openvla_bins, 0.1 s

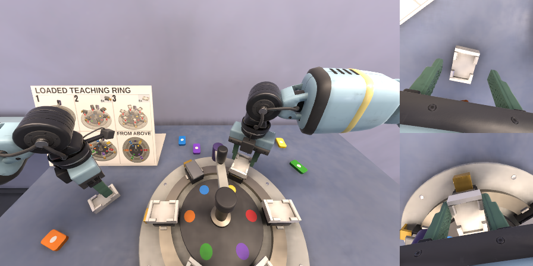R 143 85 437, 0 75 66, 87 33 -37, 47. L -290 149 393, 0 75 66, 74 45 -50, 72. Base. Head 0 41. Camera 448, 0 -75 -66

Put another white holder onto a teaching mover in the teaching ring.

127 130 130 126 128 128 88 127 138 137 128 128 128 167 128 128 128 128 128
